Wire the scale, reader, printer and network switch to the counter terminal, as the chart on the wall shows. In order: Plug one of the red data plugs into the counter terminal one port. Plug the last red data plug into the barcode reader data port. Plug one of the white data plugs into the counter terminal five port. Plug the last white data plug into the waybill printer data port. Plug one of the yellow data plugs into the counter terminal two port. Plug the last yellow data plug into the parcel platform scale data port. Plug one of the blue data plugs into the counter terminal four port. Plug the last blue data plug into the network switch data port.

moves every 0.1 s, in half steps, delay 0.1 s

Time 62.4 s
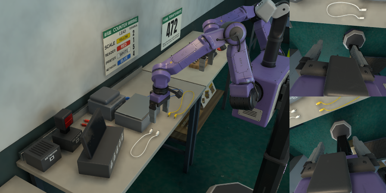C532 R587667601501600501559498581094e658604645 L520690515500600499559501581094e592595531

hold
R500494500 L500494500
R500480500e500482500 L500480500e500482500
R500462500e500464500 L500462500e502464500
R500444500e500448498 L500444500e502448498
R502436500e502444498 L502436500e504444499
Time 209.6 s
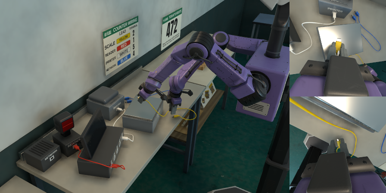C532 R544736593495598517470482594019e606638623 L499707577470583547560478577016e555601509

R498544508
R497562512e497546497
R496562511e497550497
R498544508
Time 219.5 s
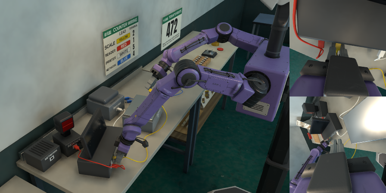C532 R506689579442570458540569561004e612630635 L472740497468595506518500598016e543623494

L500500500500500500514
hold
L500500500
L502484500500500502500
L506456499499500504500
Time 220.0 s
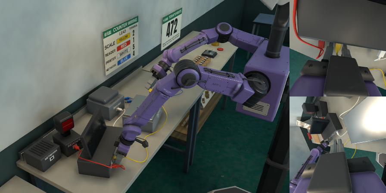C532 R506689578442570458540569561004e612630635 L472740497468595506518500598030e543624494

R500500500 L508422500
R502502500 L509390498
R502504500 L505368497
R502504500 L500356498
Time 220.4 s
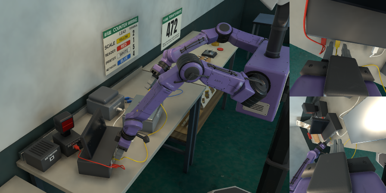C532 R506689578442570458540569561004e612630635 L473728497466594505518501598030e548611494

R502504500 L498354502500500498500
R502502500 L500354508502500498500
R502502498 L509360524509506496505
R504500499 L525374553518514494500
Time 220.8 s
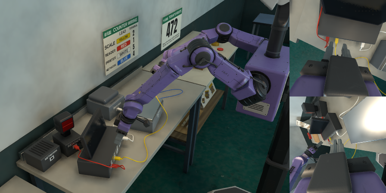C532 R506690578442570458540569560004e612630635 L473708497466594506518500598030e555601494

L540400580526522491500
R504502499 L551430603533528491497
L557456615537530490500
L561472617539532488500
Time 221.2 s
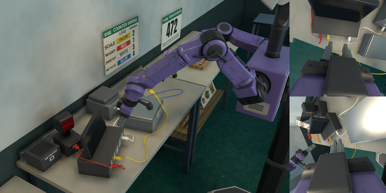C532 R507690578442570458540569561004e612630636 L478690507470593520527488596033e563593489

R502502498 L562478620541532488500
L564480620541534488500
L564478620541534490500
R502500498 L566478619541532490500
